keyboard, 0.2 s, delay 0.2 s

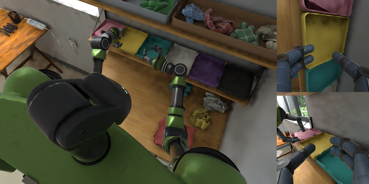R 75 766 733, -38 10 92, 93 0 38, 28, tips 0 -23 146, 12 22 146, -12 22 146. L -100 805 854, 28 78 56, 40 -62 67, 35, tips 0 27 145, 12 -25 147, -12 -25 146. Base. Camera 2017, 1 86 50, 100 -1 0

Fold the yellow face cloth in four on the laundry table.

R> d1 s1 x1 L> d1 s1 B 0 -17 0.0
